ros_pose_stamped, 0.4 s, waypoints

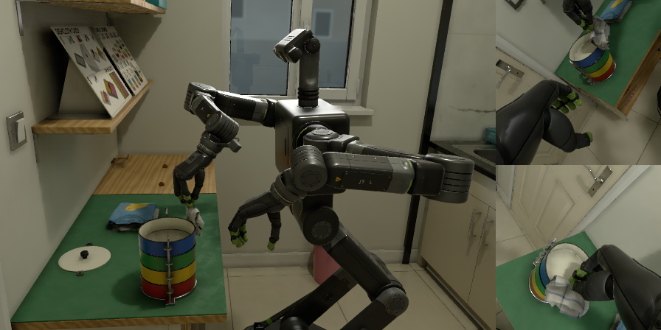R 374 199 243, 0 0 -100, 91 42 0, 0, tips 15 43 124, 22 52 126, 2 49 126, -12 47 122, -28 49 109. L 226 435 245, 1 -1 -100, -87 50 -1, 50, tips 15 -15 125, 21 -79 126, 4 -80 125, -13 -79 122, -27 -82 109. Base. Camera 371 1274 700, -13 -94 -31, -99 13 3
right_pose: {position: {x: 0.3736, y: 0.1989, z: 0.2429}, orientation: {x: -0.537, y: -0.844, z: 0.000, w: 0.000}}
right_gripper: {position: 0.0000}
right_thumb: {thumb_x: 0.0147, thumb_y: 0.0433, thumb_z: 0.1243}
right_index: {index_x: 0.0219, index_y: 0.0518, index_z: 0.1261}
right_middle: {middle_x: 0.0017, middle_y: 0.0493, middle_z: 0.1258}
right_ring: {ring_x: -0.0124, ring_y: 0.0471, ring_z: 0.1219}
right_little: {little_x: -0.0276, little_y: 0.0489, little_z: 0.1095}
left_pose: {position: {x: 0.2262, y: 0.4351, z: 0.2450}, orientation: {x: -0.501, y: 0.865, z: -0.004, w: 0.002}}
left_gripper: {position: 0.0497}
left_thumb: {thumb_x: 0.0149, thumb_y: -0.0147, thumb_z: 0.1245}
left_index: {index_x: 0.0209, index_y: -0.0793, index_z: 0.1257}
left_middle: {middle_x: 0.0038, middle_y: -0.0796, middle_z: 0.1254}
left_ring: {ring_x: -0.0127, ring_y: -0.0793, ring_z: 0.1219}
left_little: {little_x: -0.0273, little_y: -0.0821, little_z: 0.1091}
base: {forward: 0.0000, left: 0.0000, turn_left: 0.000}

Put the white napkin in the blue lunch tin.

right_pose: {position: {x: 0.4320, y: 0.2263, z: 0.2096}, orientation: {x: -0.536, y: -0.844, z: -0.002, w: 0.001}}
right_thumb: {thumb_x: 0.0190, thumb_y: 0.0740, thumb_z: 0.1080}
right_index: {index_x: 0.0191, index_y: 0.0315, index_z: 0.1169}
right_middle: {middle_x: 0.0049, middle_y: 0.0409, middle_z: 0.1209}
right_ring: {ring_x: -0.0124, ring_y: 0.0476, ring_z: 0.1215}
right_little: {little_x: -0.0277, little_y: 0.0493, little_z: 0.1094}
left_pose: {position: {x: 0.2264, y: 0.4351, z: 0.2450}, orientation: {x: -0.501, y: 0.865, z: -0.004, w: 0.002}}
left_gripper: {position: 0.0499}
left_thumb: {thumb_x: 0.0150, thumb_y: -0.0145, thumb_z: 0.1245}
left_index: {index_x: 0.0209, index_y: -0.0791, index_z: 0.1257}
left_middle: {middle_x: 0.0038, middle_y: -0.0793, middle_z: 0.1253}
left_ring: {ring_x: -0.0127, ring_y: -0.0795, ring_z: 0.1219}
left_little: {little_x: -0.0272, little_y: -0.0813, little_z: 0.1090}
